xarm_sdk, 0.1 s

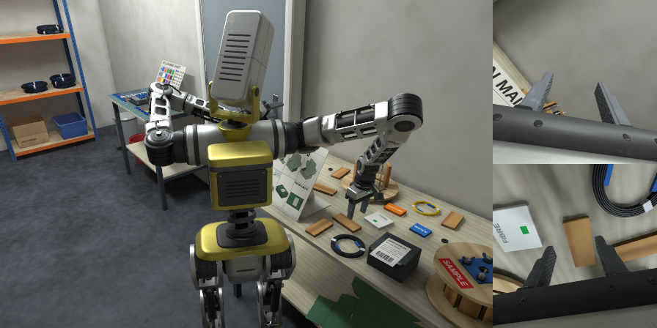R 60 -438 871, 8 3 -100, -41 91 -1, 58. L 406 -205 1170, 50 -87 0, -56 -32 77, 62. Base. Camera -932 86 1620, 88 -11 -46, -13 -99 -2
right.set_servo_cartesian([60.2, -438.0, 871.2, -179.7, 5.1, -155.5])
right.set_gripper_position(449)
left.set_servo_cartesian([405.7, -205.4, 1169.6, 90.1, -40.1, 29.9])
left.set_gripper_position(480)
base.move(0.0, 0.0, 0.0)

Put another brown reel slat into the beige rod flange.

right.set_servo_cartesian([55.5, -432.4, 865.2, -180.0, 5.0, -156.2])
left.set_servo_cartesian([405.8, -205.3, 1169.7, 90.1, -40.1, 30.0])
